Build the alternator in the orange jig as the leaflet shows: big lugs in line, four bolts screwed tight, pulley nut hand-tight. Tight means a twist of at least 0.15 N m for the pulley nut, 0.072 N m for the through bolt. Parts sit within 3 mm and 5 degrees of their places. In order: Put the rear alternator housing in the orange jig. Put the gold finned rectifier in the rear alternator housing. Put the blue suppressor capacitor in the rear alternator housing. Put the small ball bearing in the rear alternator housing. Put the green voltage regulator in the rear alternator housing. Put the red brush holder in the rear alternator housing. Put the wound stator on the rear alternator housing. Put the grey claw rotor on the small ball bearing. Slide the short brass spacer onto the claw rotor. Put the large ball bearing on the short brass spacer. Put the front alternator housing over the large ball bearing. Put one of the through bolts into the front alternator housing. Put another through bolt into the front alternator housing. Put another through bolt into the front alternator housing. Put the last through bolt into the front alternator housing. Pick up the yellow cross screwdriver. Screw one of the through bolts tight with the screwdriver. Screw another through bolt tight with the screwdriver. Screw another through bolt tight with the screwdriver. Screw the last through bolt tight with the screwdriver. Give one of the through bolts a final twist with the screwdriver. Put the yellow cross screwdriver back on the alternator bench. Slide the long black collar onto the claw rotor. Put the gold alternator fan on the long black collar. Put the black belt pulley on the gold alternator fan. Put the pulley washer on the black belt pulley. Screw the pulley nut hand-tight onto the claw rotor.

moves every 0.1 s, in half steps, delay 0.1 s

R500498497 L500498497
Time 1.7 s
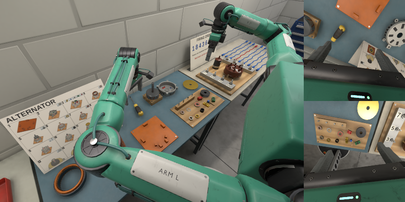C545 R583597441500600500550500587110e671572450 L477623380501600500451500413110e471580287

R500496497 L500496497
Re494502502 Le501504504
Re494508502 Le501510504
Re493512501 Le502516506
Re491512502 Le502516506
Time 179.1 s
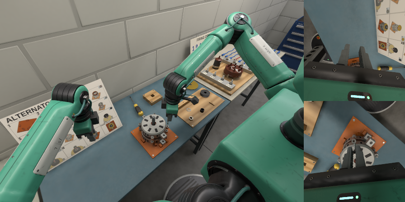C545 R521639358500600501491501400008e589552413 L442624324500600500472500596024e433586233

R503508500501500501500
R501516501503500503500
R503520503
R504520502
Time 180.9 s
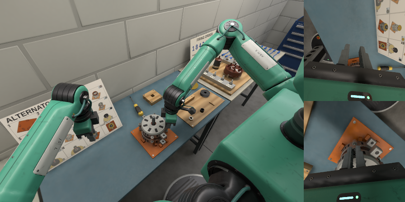C545 R521655358499600502491502400008e585559413 L442624324500600500472500596024e433586233

hold
hold
R503484500500502500500
R501460501500508500500
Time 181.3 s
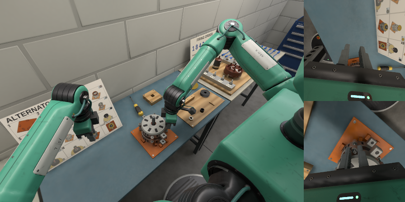C545 R521654358498600502491502400017e585558413 L442624324500600500472500596024e433586233

R484450521500522500508
R455462551499538499500
R432480576497542500510
R423494588499538499500
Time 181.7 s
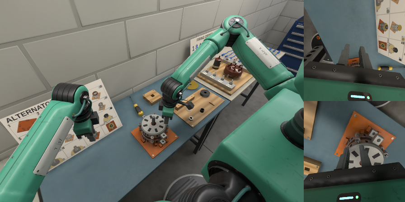C545 R516646364499600502475502403025e587555413 L442624324500600500472500596024e433586233

R425502589500532500503e477522497
R425506589500528500500e468526492
R425508589500528500504
R423512588500530500500
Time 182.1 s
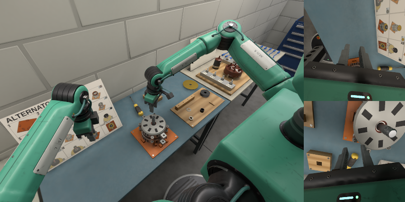C545 R497646385500600501450501414035e581562413 L442624324500600500472500596024e433586233

R423520588501532501504
R425530586501536501500
R433546578500540500503
R445566567500546500500
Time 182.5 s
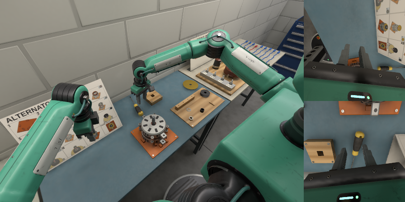C545 R481651404500600500430500429042e570574408 L442624324500600500472500596024e433586233

R462570544500544500500
R480562522501534501500
R496540507503520500500
R503516500
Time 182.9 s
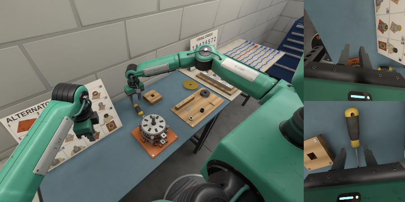C545 R473664412501600499413500450042e564583405 L442624324500600500472500596024e433586233

hold
hold
hold
R502526496500500503500
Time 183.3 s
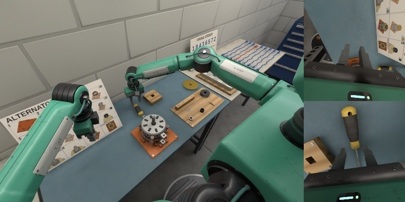C545 R473666412501600500412501453042e563584404 L442624324500600500472500596024e433586233

R502550496
R504552496
R503534497
R503518497
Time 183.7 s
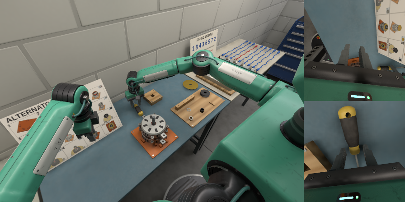C545 R473674412500600500412500453042e562589404 L442624324500600500472500596024e433586233

hold
hold
R503500500499502501460
R503500500499502501460
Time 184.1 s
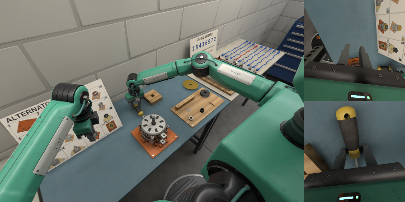C545 R473676411500600500412500453042e562591404 L442624324500600500472500596024e433586233

R503500500500500500460
hold
hold
hold
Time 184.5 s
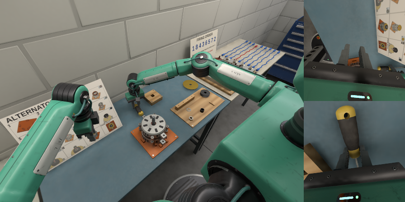C545 R473676412500600500412500453027e562591404 L442624324500600500472500596024e433586233

R504472496 L507488502500520500503
R510442496499502501500 L513478504500542500505
R535414494499512501500 L527466510500560500500
R560408484497526503500e553418535 L545458515500570500500
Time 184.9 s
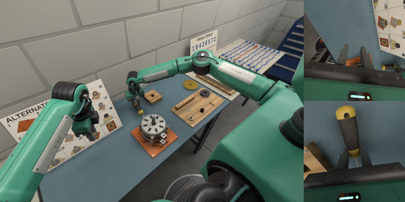C545 R474671411500600500411500454027e564587405 L443622324500600500486500599029e433586234

R564406466489536508500 L566454525500574500500e492478547
R558414445476540515500 L581452533500574500504e492472561
R544418425464540523500 L591452540500570500500e493468576
R533422410453540529500 L598454542499564499503
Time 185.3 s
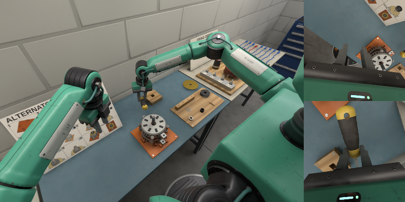C545 R485653404492599492403491476027e579570414 L455613329500600500539500592033e431582243

R527422402446540530500 L597458540499564499500
R530424402440538527500 L593460539500568500500
R534428409437536524500 L590462536501570499500e508468584
R539430413434534524500 L590462536501572499505e517450578
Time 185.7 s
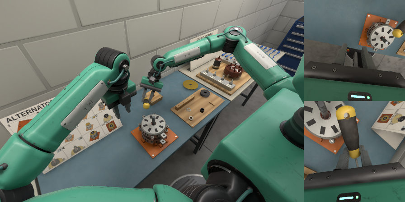C545 R491637385467587464406469512027e600568423 L475604338500600500578500563036e431575261

R545436420433530520500 L590462536500570500500e522448581
R554444429430526517500 L591462537500568500500e526458588
R561452436428522517500 L595462542499564499500e536444587
R565462446428520514500 L600460543499558499504e543444589
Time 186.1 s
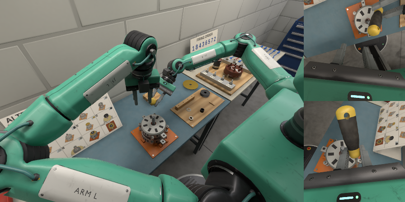C545 R500624368444556439418471548027e619580430 L494596346500600500599500515041e435565279

R564472460433514511500 L598460539500560500500e545462593
R560480470440508510500 L591466534501568499500e545472584
R547490480455506508500 L569474528501570499500e540476562
R536496485470504504500 L545482518500564500503e530472535
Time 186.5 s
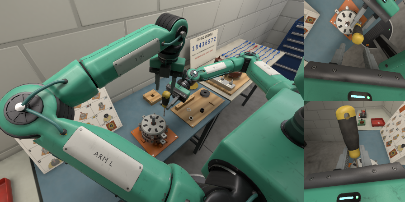C545 R513618359433517427426493566027e638606431 L514588355500600499595500467045e445554298

R520498489486500503500 L524492508499552499500e517482517
L510498499500534497500
L500500497501518499500
hold
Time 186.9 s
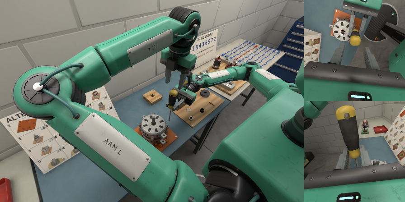C545 R519618357432506427427500568027e644616428 L521586358500600499575499434048e450551303

hold
hold
hold
hold
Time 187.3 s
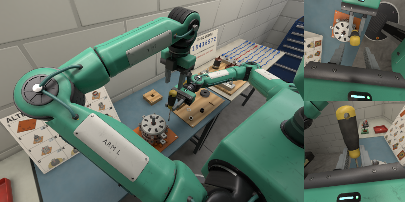C545 R518618357432506427426500568027e644616428 L521586358500600500573499432048e449551303

L499500496
R499498496
hold
hold
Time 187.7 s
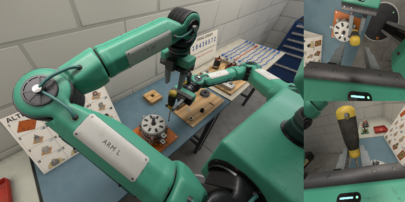C545 R518618357432506427426500568027e644616428 L521586358500600500573499432048e449551303

hold
L502512496500488500500
L502528496501476499500
L503542497503476500500
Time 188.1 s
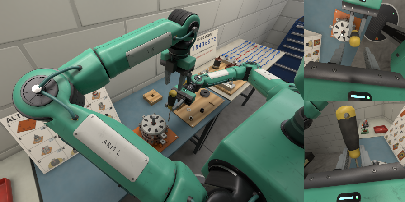C545 R518618357432506427426500568027e644616428 L521589358501600500579499439048e449552302

L503552497503480500500
L503564497
L501570499501496499500
L501560499
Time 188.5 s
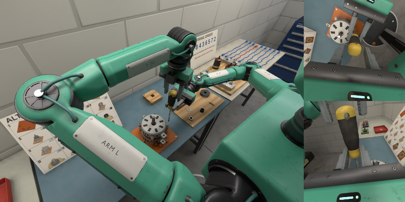C545 R518618357432506427426500568027e644616428 L521601358501600501584500446048e447555303

L501544499
L502522496
L502506496
hold
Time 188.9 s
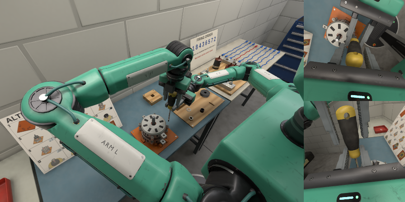C545 R518618357432506427426500568027e644616428 L521609358501600501584500446048e446561304

L501498499500500500460
L501498499500500500460
L501498499500500500460
L500498497500500500469
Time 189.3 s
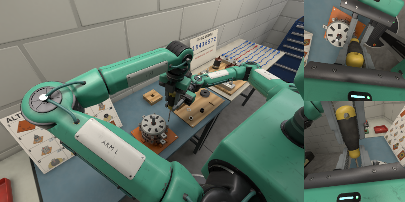C545 R518618357432506427426500568027e644616428 L521609358501600501584500447031e446561304

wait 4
R500500497500500500516
hold
hold
L501498499
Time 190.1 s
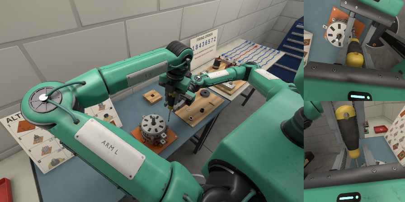C545 R518618357432506427426500568043e643616428 L521609358501600501584500447031e446561304

R510498507
R525496523
R543494542 L501500499500478500500e504486496
R557494556 L503504500499436501500
